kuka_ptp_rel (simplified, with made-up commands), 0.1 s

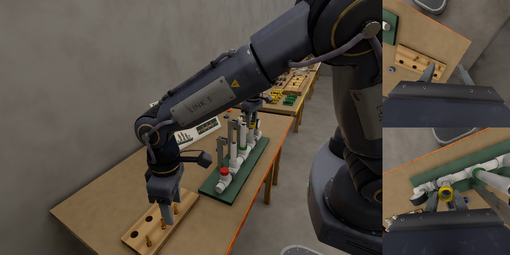R joints -1 34 -3 102 -26 46 32, 466 -227 169, 0 0 -100, 26 97 0, 38. L joints 19 22 -6 92 -18 59 5, 440 421 241, 0 0 -100, -36 93 0, 55. Torso joints 593. Base. Camera 182 667 628, 53 -72 -45, -83 -55 -9

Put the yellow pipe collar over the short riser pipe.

R: PTP_REL {A1 0.35, A2 0.30, A3 0.08, A4 -0.41, A5 0.47, A6 0.42, A7 -0.11}
R: GRIP(27.4)
